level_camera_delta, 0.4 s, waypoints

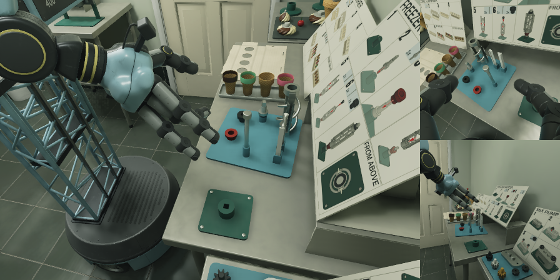R -53 289 428, 76 55 34, 20 30 -93, 89, tips 0 -63 176, 30 125 157, 0 49 178, -30 125 157. Camera 588, -6 71 71, 100 8 0

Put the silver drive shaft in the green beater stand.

R518499526506496528471t500515499i500499501m500485500r500499501
